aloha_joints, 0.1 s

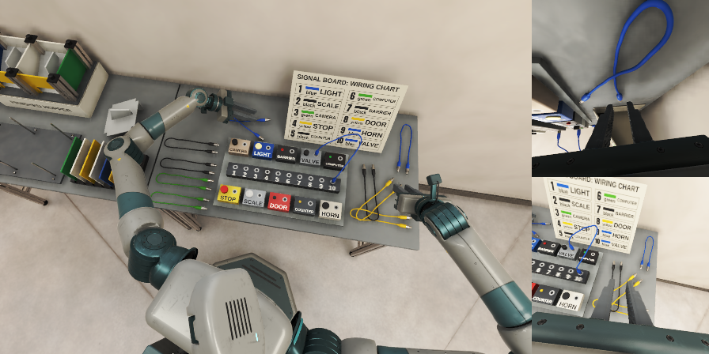R joints 120 63 -109 123 -96 60 -142, 614 -279 270, 52 24 -82, 42 -91 0, 24. L joints 50 57 -55 80 -66 48 -58, 728 340 50, 45 -68 -57, 83 55 0, 28. Torso joints 713. Base. Camera 150 -52 1157, 30 17 -94, 50 -87 0
[0.881, 0.997, -0.958, 1.399, -1.153, 0.844, -1.007, 0.22, 2.088, 1.106, -1.906, 2.147, -1.680, 1.051, -2.473, 0.18, 0.713, 0.000, 0.000, 0.000]

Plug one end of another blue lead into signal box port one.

[0.882, 0.925, -0.981, 1.351, -1.192, 0.808, -1.001, 0.22, 2.089, 1.107, -1.906, 2.148, -1.680, 1.051, -2.472, 0.18, 0.713, 0.000, 0.000, 0.000]
